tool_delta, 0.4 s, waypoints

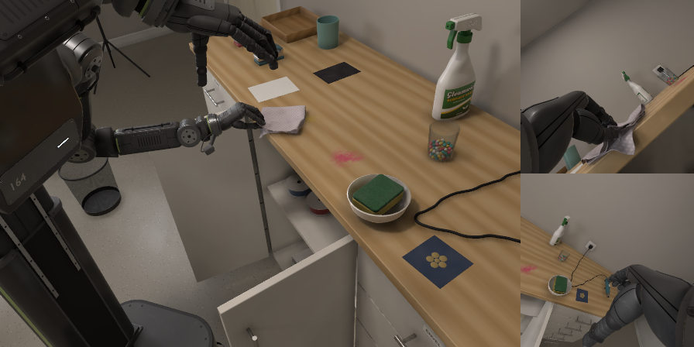R -66 259 538, 17 98 2, 98 -17 9, 81, tips 13 -10 103, 18 89 104, 3 90 105, -11 90 102, -24 88 86. L -81 657 1006, 83 53 18, -52 85 -11, 0, tips 13 -30 106, 19 -41 105, 3 -42 107, -10 -38 102, -23 -40 91. Camera 1562, -8 64 76, 99 13 0

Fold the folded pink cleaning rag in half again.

R500500500500500500500t500500500i500500500m500500500r500500500l500500500 L501447500493498498501t501483495i498508497m501505497r500499500l500499500
